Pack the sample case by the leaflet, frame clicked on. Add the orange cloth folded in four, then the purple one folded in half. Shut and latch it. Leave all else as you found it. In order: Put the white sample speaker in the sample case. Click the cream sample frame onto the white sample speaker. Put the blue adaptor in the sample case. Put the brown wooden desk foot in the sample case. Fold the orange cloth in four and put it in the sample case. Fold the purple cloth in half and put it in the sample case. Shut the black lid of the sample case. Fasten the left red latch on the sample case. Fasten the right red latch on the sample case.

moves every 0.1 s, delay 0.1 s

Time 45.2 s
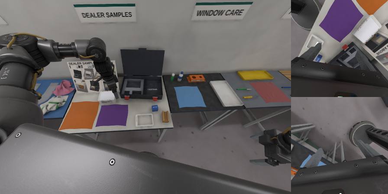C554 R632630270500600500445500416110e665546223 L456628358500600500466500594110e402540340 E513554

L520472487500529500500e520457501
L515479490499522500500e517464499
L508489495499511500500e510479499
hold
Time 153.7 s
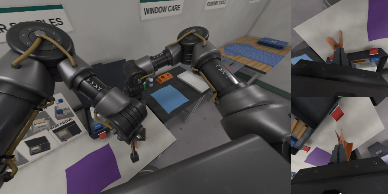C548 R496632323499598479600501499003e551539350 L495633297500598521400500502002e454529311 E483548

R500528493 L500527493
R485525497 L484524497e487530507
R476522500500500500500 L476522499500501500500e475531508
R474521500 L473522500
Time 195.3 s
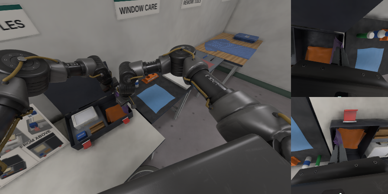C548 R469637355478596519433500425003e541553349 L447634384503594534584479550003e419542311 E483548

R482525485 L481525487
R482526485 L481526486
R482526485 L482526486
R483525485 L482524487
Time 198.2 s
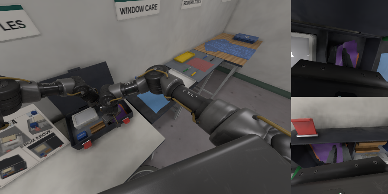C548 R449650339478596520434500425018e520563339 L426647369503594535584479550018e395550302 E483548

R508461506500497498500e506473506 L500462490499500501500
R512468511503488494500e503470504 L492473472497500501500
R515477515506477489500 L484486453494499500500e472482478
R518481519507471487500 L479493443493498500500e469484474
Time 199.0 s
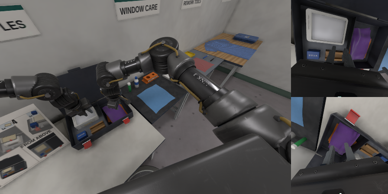C548 R463628353493597525495525403046e523539341 L413633332501597523583486554039e372534282 E483548

R522481523508469486540 L479496439493499500500
R523481524508469485534 L479497439493498500500e472504462
R523481525508470485500 L480497439493498500500
R522481525508469486500 L480497439493499501500
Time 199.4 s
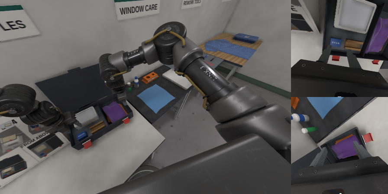C548 R473621364499594534544531416092e528530341 L405632307501599514582491557050e360535266 E483548

R522481525508469486500 L479496439493499501500
R522481525508469485500 L480496440493499500500
R521481524507469485500 L481497441493498500500
R521480524508469486500 L483498448493499500500
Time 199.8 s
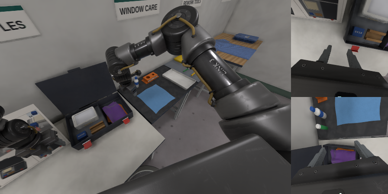C548 R482613374501589545583525449092e534521341 L396630281500600505581497559050e352536245 E483548

R521481524508469486500e521478498 L486498459495499500500
R522482524508470486500 L492498476e497501478
R520482523507471487500e527487502 L498499491498500501500
R517484521506475488500e529496506 L500500499
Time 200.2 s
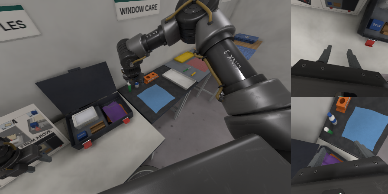C548 R491604384496584554599509493092e545513342 L392629270500600501580499559050e349537235 E483548

R514489517505480491500 L501501501499500500500
R508493509503488495500
R502497502501496498500
R499499499
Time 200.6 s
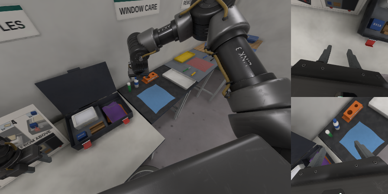C548 R494601389492582557599500513092e551512342 L392630270500600500580500559050e349537235 E483548

hold
R500500501
R501496501e500496500 L501495500e500496500
R501489500e500489500 L500488500e500489500
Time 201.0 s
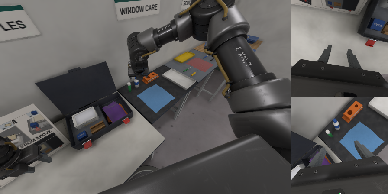C548 R494601389493582557599500513092e551512342 L392629270500600500580500559050e349537235 E483548

R500480499e500481500 L500481500e500481500
R500474499e500476499 L500475499e500476499
R500472500e500474498 L500472499e500475498
R501475500e500477499 L500475500e500477499
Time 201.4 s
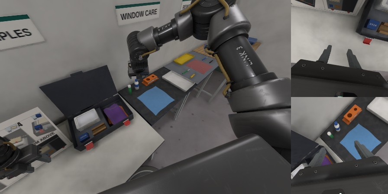C548 R494599389493582557599500513092e551511342 L392628270500600500580500559050e349536234 E483548

R500479500e500479500 L500479501e500479501
R500479500e500479500 L500479501e500479501
R500480500e500480500 L500480500e500480501
R500479500e500480500 L500479500e500479500
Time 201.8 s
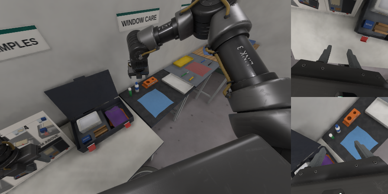C548 R494599389493582557599500513092e551511342 L392628270500600500580500559050e349536234 E483548

R500483499e499482501 L501482499e500481501
R500489499e498486502 L501489500e500486503
hold
hold
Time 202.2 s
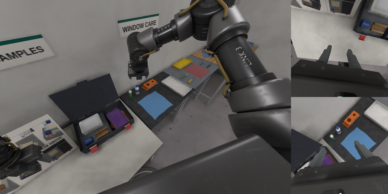C548 R494601389493582557599500513092e551513342 L392630270500600500580500559050e349538235 E483548

hold
hold
R501499500
B500500503
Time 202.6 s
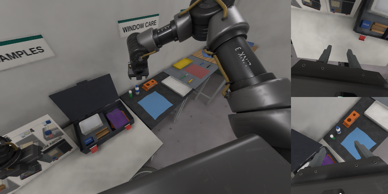C548 R494601389493582557599500513092e551512342 L392630270500600500580500559050e349537235 E483548

B500500512
B500500527
R498499499 L499500498 B500500542
R497499498 L498500497 B500500554
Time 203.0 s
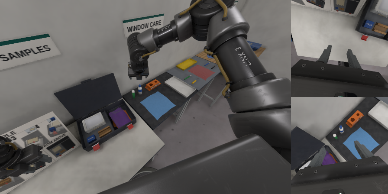C548 R494601388493582557599500513092e550512342 L392630270500600500580500559050e348537234 E483548

R497499498 B500500564
R498499499 B500500570
B500500573
B500500572
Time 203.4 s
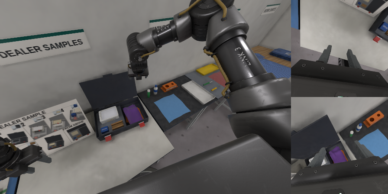C548 R494601389493582557599500513092e551513342 L392630270500600500580500559050e349537235 E483548

B500500569
B500500562
B500500552
B500500540
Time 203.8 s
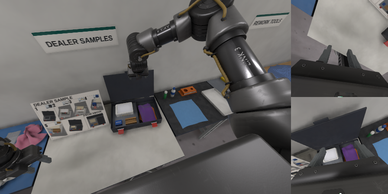C548 R494601389493582557599500513092e551513342 L392630270500600500580500559050e350537235 E483548

R502500500 B500500525
R503500501 B500500511
R504500501 L502499502
hold
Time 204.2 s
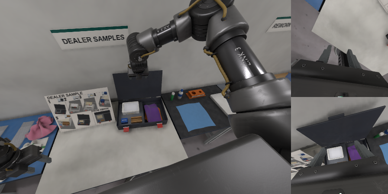C548 R494601389493582557599500512092e551512342 L392630270500600500580500559050e349537235 E483548

hold
hold
hold
R498501513
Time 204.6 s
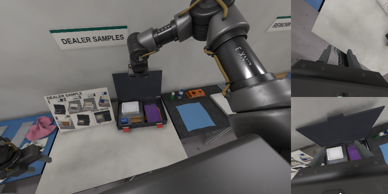C548 R494601389493582557599500513092e551512342 L392630270500600500580500559050e349537235 E483548

R497502528
R496503538e498518507
R495503541e496522508
R495503542
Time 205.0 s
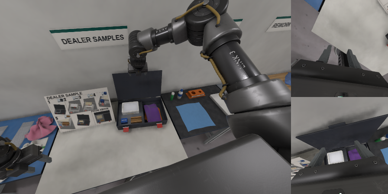C548 R493602403493582556599500512092e549519345 L392630270500600500580500559050e349537235 E483548

R495503539
R495506532501500500500
R496510525e489523504
R497514519e492523504
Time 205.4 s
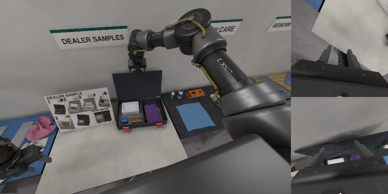C548 R491605418493582557599500512092e544528346 L392630270500600500580500559050e349537235 E483548

R499515513
R500509507
hold
hold
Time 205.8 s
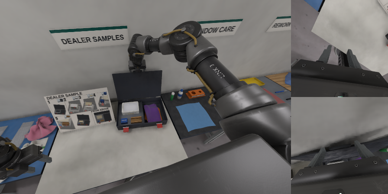C548 R490610421493582557599500512092e542533347 L392630270500600500580500559050e349537235 E483548

R500499499500500500493
hold
hold
hold
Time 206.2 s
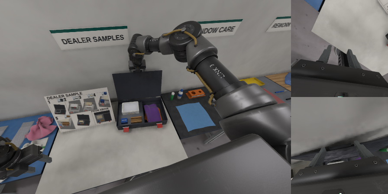C548 R490609421493582557599500512085e542533347 L392630270500600500580500559050e349537235 E483548

R500500500500500500493
hold
R500499500500500500493
R500500500
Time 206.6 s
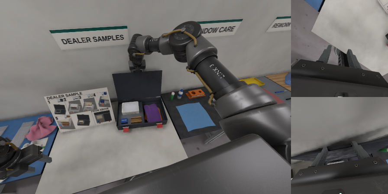C548 R491610421493582557599500512071e542533347 L392630270500600500580500559050e349537235 E483548

R499500500500500500493
hold
R499499498
R500498491
